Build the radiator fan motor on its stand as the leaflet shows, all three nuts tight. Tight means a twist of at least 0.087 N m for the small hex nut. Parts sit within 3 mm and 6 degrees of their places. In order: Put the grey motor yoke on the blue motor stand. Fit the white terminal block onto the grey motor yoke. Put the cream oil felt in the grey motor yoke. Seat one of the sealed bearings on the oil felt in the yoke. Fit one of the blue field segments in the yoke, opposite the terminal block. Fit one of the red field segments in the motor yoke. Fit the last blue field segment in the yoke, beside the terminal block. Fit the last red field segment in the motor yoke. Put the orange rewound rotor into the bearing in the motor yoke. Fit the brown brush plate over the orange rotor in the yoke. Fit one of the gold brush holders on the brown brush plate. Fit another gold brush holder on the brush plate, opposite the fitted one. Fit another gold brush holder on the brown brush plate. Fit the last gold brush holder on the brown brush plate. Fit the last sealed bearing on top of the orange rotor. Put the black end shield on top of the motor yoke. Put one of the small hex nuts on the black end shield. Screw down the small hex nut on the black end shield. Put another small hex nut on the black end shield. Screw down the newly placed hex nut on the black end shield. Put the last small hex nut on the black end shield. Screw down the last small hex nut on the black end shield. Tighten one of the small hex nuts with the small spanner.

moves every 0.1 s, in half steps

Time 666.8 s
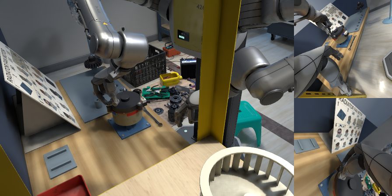C534 R463611410500600500415500553000t518541622i519561624m507548568r489546561e454529469 L536622391501600500598500478104t509510633i526388634m507388635r489457571e633531374

Rt500502499i500497499
Rt500499500i500501500m500499500
Rm500499501
R501498504
Rt500498500i500501500
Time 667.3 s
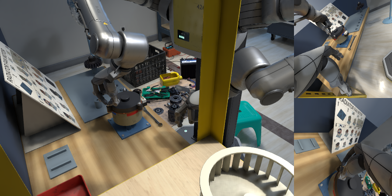C534 R463611410500600500415500553000t518540622i519562624m507548568r489546561e454529469 L536622391501600500598500478104t509510633i526388634m507388635r489457571e633531374

Rt500498500i500502500
Rt499494500i499506500m500500501r500500501
Ri499505500m500499506r500498505
Rm500500506r500497507
Rm500500507r500498507
R499500502500492500500m499500506r500499505
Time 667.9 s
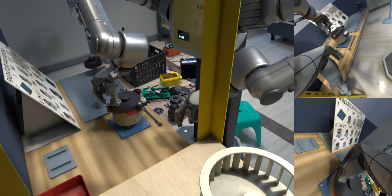C534 R463611410500600500415500553007t517535622i518567624m507547575r489544567e454529469 L536622391501600500598500478104t509510633i526388634m507388635r489457571e633531374

R499502502500482500500r500500504
R499500502500474498500
R500498502500472498500m500500502
R501498504500472500500
R501498504500470500500
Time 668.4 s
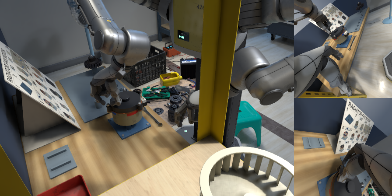C534 R463612410501600501406501533007t517534622i518568624m507547580r489544571e452527472 L535622391501600500598500478104t509510633i526388634m507388635r489457571e633531374

R501498504498468500500
R501498504498468500500
R499496504500468500500
R499496502500468500500
R500498502500468500500
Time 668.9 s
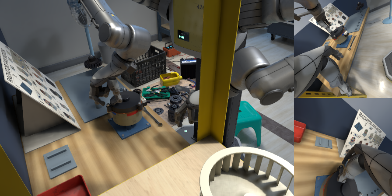C534 R462611410500600501400500502007t517534622i518568624m507547580r489544571e449524476 L536622391500600500598500478104t509510633i526388634m507388635r489457571e633531374

R499498504500468500500
R499496504500466500500
R499496502498466499500
R500498502498466499500
R501498504500466500500
